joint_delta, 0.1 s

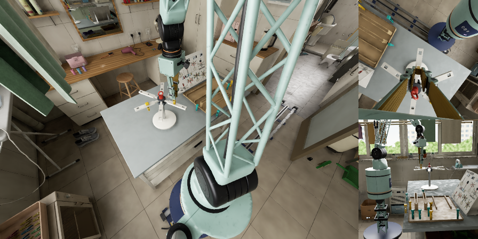R joints 19 15 132 -1 33 137, 505 -169 1157, 0 -1 -100, -40 91 -1, 19. Torso joints 221. Base. Camera 38 163 1643, 48 -38 -79, -62 -78 0

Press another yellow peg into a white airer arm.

R500510503500488500481 B500500500
